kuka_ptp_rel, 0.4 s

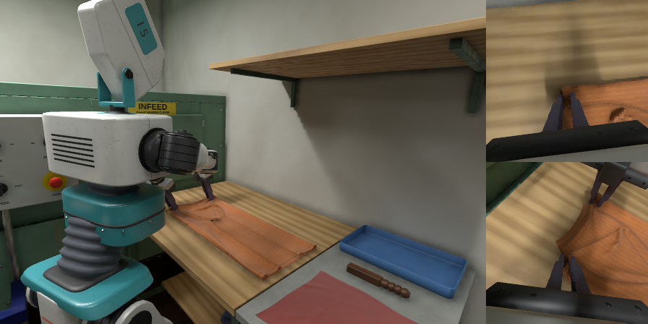R joints 74 -17 -99 73 -131 89 -84, 448 147 779, 46 -8 -89, -2 -100 8, 16. L joints 83 15 -102 57 -92 56 24, 651 71 778, 28 -18 -94, -36 -93 7, 17. Torso joints 315. Base. Camera -439 -658 1257, 88 43 -21, 45 -89 3

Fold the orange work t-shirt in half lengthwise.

R: PTP_REL {A1 0.04, A2 0.38, A3 0.08, A4 0.59, A5 0.05, A6 -0.23, A7 -0.13}
R: GRIP(11.6)
L: PTP_REL {A1 -0.12, A2 0.14, A3 0.36, A4 -0.27, A5 0.54, A6 0.20, A7 -0.69}
L: GRIP(12.4)
